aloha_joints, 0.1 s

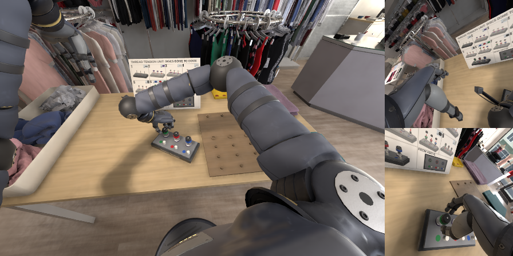R joints 99 15 -111 89 79 -102 147, 548 -114 87, 0 0 -100, 26 -96 0, 36, tips 15 21 125, 24 72 125, 6 72 126, -10 41 66, -22 39 60. L joints 89 6 -41 79 39 -115 43, 609 47 378, 0 0 -100, -100 0 0, 96, tips 15 12 123, 21 -106 124, 4 -106 125, -13 -107 122, -28 -104 102. Torso joints 657. Base. Camera 120 -37 547, 59 -32 -74, -47 -88 0
[1.556, 0.112, -0.714, 1.375, 0.679, -2.008, 0.749, 1.00, 0.015, 0.012, 0.123, 0.021, -0.106, 0.124, 0.004, -0.106, 0.125, -0.013, -0.107, 0.122, -0.028, -0.104, 0.102, 1.723, 0.254, -1.944, 1.552, 1.379, -1.786, 2.568, 0.37, 0.015, 0.021, 0.125, 0.024, 0.072, 0.125, 0.006, 0.072, 0.126, -0.010, 0.041, 0.066, -0.022, 0.039, 0.060, 0.657, 0.000, 0.000, 0.000]

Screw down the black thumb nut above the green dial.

[1.556, 0.112, -0.714, 1.375, 0.679, -2.008, 0.750, 1.00, 0.015, 0.012, 0.123, 0.021, -0.106, 0.124, 0.004, -0.106, 0.125, -0.013, -0.107, 0.122, -0.028, -0.104, 0.102, 1.733, 0.257, -1.936, 1.555, 1.385, -1.795, 2.563, 0.37, 0.015, 0.021, 0.125, 0.024, 0.072, 0.125, 0.006, 0.072, 0.126, -0.010, 0.041, 0.066, -0.021, 0.039, 0.059, 0.657, 0.000, 0.000, 0.000]
